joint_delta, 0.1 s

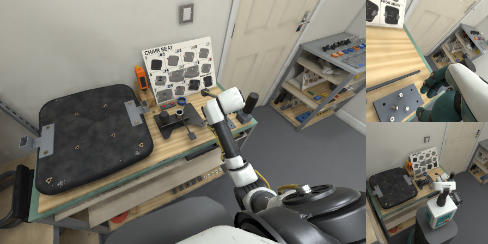R joints 12 16 112 -15 -96 46, 452 -385 141, 4 -5 -100, 63 -77 6, 24, tips 15 27 124, 24 66 125, 6 66 125, -10 40 66, -21 39 60. Torso joints 381. Base. Head -20 50. Camera 72 -30 677, 59 -22 -78, -34 -94 0

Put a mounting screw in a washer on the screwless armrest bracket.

R477493448480559537499t500500500i500501500m500501499r500500500l500500500 B500500500
